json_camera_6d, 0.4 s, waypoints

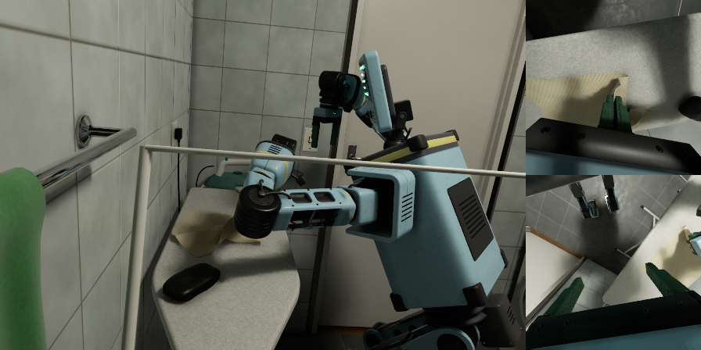R 213 -111 1294, -9 96 25, -66 13 -74, 110. L -6 114 1141, -31 93 18, -28 9 -95, 2. Camera 1374, 9 -96 -25
{"right": {"position": [0.213, -0.111, 1.294], "rotation": [0.743, 0.234, -0.627, -0.663, 0.134, -0.736], "gripper": 0.110}, "left": {"position": [-0.006, 0.114, 1.141], "rotation": [0.907, 0.346, -0.239, -0.284, 0.085, -0.955], "gripper": 0.002}}

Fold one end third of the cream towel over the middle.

{"right": {"position": [0.213, -0.111, 1.293], "rotation": [0.744, 0.234, -0.626, -0.663, 0.133, -0.737], "gripper": 0.110}, "left": {"position": [-0.008, 0.127, 1.184], "rotation": [0.775, 0.388, -0.500, -0.509, -0.086, -0.856], "gripper": 0.003}}
